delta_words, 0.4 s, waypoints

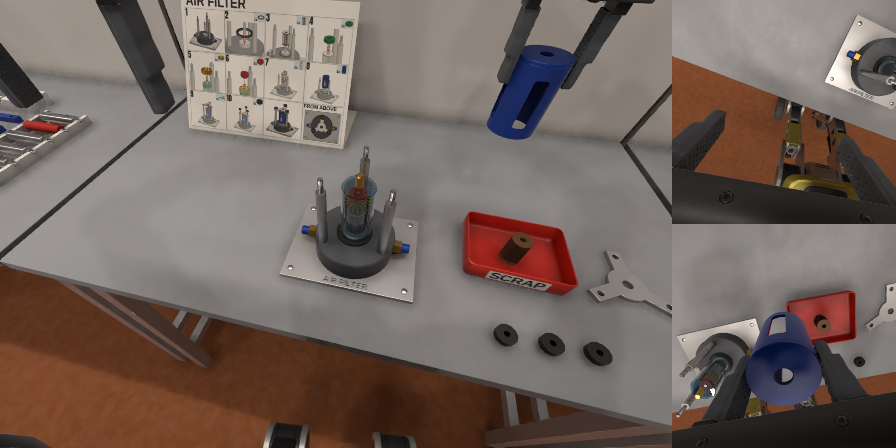R 238 143 352, 0 100 0, 97 0 -23, 58. L -204 109 233, 0 100 0, 100 0 -9, 110. Base. Head 5 50. Camera 423, 0 77 64, 100 0 0

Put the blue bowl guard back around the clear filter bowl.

R left 150 up 1 near 39 tipaway 0 close 18 L right 0 B500500500 E500499
